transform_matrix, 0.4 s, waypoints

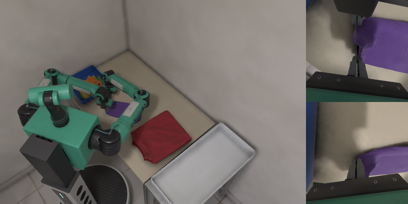R 566 46 28, -32 -5 -95, 11 -99 1, 2. L 466 18 40, 7 1 -100, 10 -100 -1, 4. Base. Camera -449 -680 1543, 58 21 -79, 34 -94 0
right matrix: 0.941 0.106 -0.322 0.566 0.096 -0.994 -0.047 0.046 -0.325 0.013 -0.945 0.028; gripper: 0.002
left matrix: 0.993 0.096 0.066 0.466 0.096 -0.995 0.013 0.018 0.067 -0.007 -0.998 0.040; gripper: 0.004
base: 0.000 0.000 0.000

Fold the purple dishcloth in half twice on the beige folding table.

right matrix: 0.941 0.105 -0.321 0.572 0.096 -0.994 -0.045 0.044 -0.324 0.012 -0.946 0.042; gripper: 0.030
left matrix: 0.993 0.096 0.066 0.466 0.096 -0.995 0.013 0.018 0.067 -0.007 -0.998 0.041; gripper: 0.006
base: 0.000 0.000 -0.001
